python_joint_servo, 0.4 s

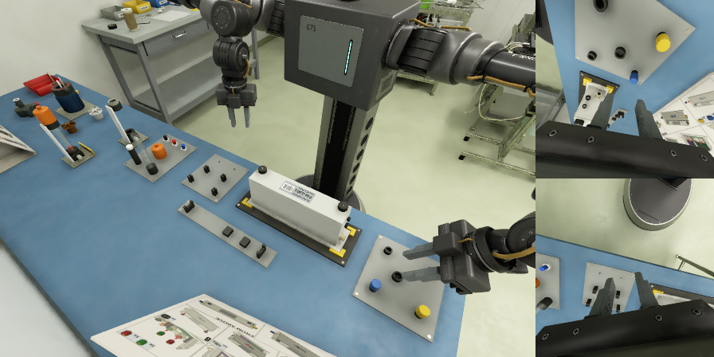R joints 117 15 -105 120 -71 18 158, 429 -100 154, 1 0 -100, -60 80 0, 34. L joints 118 71 -124 87 -60 35 -136, 514 487 123, 19 -51 -84, 93 37 -1, 37. Torso joints 704. Base. Camera 854 445 623, -48 -49 -73, -68 73 -4
right.servo_j([2.035, 0.269, -1.831, 2.099, -1.232, 0.313, 2.755])
right.gripper.move(0.034)
left.servo_j([2.058, 1.234, -2.172, 1.515, -1.056, 0.612, -2.365])
left.gripper.move(0.037)
torso.move(0.704)
base.move(0.000, 0.000, 0.000)

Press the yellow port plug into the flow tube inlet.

right.servo_j([2.024, 0.463, -1.875, 2.335, -1.222, 0.226, 2.720])
left.servo_j([1.842, 1.370, -2.117, 1.383, -0.718, 0.664, -2.232])
torso.move(0.706)
